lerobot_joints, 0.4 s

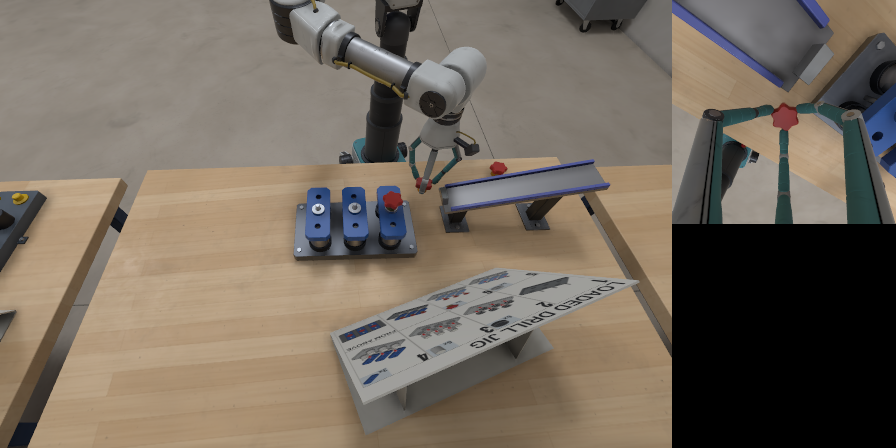R joints 78 34 -85 71 -99 84 -45, 618 -149 65, 0 1 -100, -13 -99 -1, 40, tips 0 -25 199, 24 14 199, -23 13 199. Torso joints 429. Base. Camera 1067 -494 679, -53 12 -84, 26 96 -3
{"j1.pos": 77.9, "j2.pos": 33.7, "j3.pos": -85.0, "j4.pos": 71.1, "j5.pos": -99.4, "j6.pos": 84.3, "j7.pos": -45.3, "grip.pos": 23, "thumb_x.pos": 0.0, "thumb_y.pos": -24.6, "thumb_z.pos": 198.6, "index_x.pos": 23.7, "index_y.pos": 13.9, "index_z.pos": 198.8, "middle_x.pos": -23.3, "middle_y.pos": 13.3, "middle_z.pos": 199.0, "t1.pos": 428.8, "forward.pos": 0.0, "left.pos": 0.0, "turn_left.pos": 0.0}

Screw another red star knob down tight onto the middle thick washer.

{"j1.pos": 78.8, "j2.pos": 33.7, "j3.pos": -84.7, "j4.pos": 71.4, "j5.pos": -98.9, "j6.pos": 85.5, "j7.pos": -45.1, "grip.pos": 14, "thumb_x.pos": 0.0, "thumb_y.pos": -5.8, "thumb_z.pos": 193.1, "index_x.pos": -2.3, "index_y.pos": -1.4, "index_z.pos": 189.9, "middle_x.pos": 2.7, "middle_y.pos": -0.8, "middle_z.pos": 190.1, "t1.pos": 428.8, "forward.pos": 0.0, "left.pos": 0.1, "turn_left.pos": 0.0}
